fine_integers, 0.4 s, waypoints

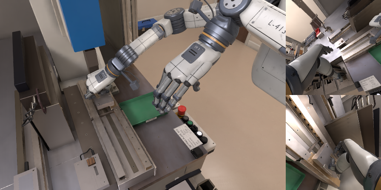R 580 -366 98, 8 -41 -91, 99 11 4, 10, tips 18 29 106, 17 65 108, 7 44 74, -10 41 66, -21 39 59. L 440 -49 305, 0 0 -100, -100 0 0, 96, tips 15 12 123, 21 -106 124, 4 -106 125, -13 -107 122, -28 -104 102. Camera 671 225 632, -32 -65 -68, -89 45 -1
57960,-36609,9795,18603,20613,-3626,970,1769,2944,10630,1748,6456,10819,666,4373,7432,-976,4062,6587,-2126,3944,5921,44019,-4934,30498,22218,-22203,4,9600,1500,1197,12309,2112,-10565,12424,396,-10618,12530,-1257,-10690,12154,-2816,-10436,10223

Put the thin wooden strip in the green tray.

58157,-36847,9245,18588,20599,-3615,1006,1773,2927,10632,1745,6461,10814,663,4374,7441,-979,4063,6565,-2098,3950,5879,44008,-4922,30502,22215,-22201,6,9600,1500,1197,12309,2112,-10565,12424,396,-10618,12530,-1257,-10690,12154,-2816,-10436,10223
